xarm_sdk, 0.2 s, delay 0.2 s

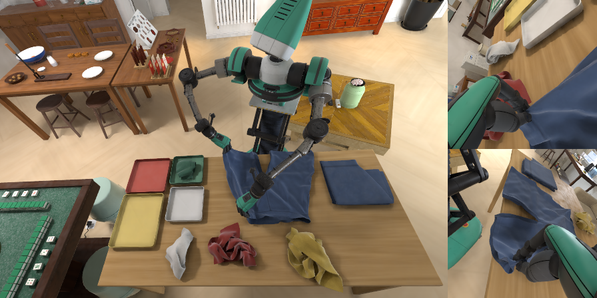R 386 -168 108, -6 0 -100, -8 100 0, 0, tips 12 43 124, 23 51 126, 8 56 128, -12 47 122, -27 49 109. L 683 69 72, 13 13 -98, -69 73 0, 0, tips 16 -40 125, 22 -52 126, 7 -51 127, -12 -47 122, -28 -48 109. Base. Camera 1063 233 1108, -53 -32 -79, -41 91 -9
right.set_servo_cartesian([385.7, -167.7, 107.5, 179.9, -3.2, -175.5])
right.set_gripper_position(0)
right.move_thumb(11.9, 42.7, 123.7)
right.move_index(22.7, 51.5, 126.1)
right.move_middle(7.7, 55.5, 128.3)
right.move_ring(-12.4, 47.1, 121.8)
right.move_little(-27.4, 48.8, 109.2)
left.set_servo_cartesian([683.2, 69.4, 72.4, 179.8, 10.3, -136.8])
left.set_gripper_position(0)
left.move_thumb(15.8, -39.5, 125.3)
left.move_index(21.8, -51.9, 125.9)
left.move_middle(7.4, -50.6, 127.2)
left.move_ring(-12.2, -47.2, 122.0)
left.move_little(-28.0, -48.5, 109.4)
base.move(0.0, 0.0, 0.0)

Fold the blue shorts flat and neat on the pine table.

right.set_servo_cartesian([364.0, -118.7, 169.1, 179.8, -4.4, -171.8])
right.move_thumb(19.4, 75.5, 105.6)
right.move_index(18.9, 28.5, 115.9)
right.move_middle(4.4, 39.9, 120.1)
right.move_ring(-12.4, 47.2, 121.6)
right.move_little(-27.5, 49.6, 109.1)
left.set_servo_cartesian([669.3, 101.7, 108.1, 180.2, 10.1, -138.4])
left.move_thumb(19.5, -77.5, 105.6)
left.move_index(18.9, -31.7, 116.4)
left.move_middle(4.7, -37.0, 119.8)
left.move_ring(-12.2, -47.8, 122.0)
left.move_little(-27.7, -49.2, 109.4)
base.move(0.1, 0.1, 0.0)
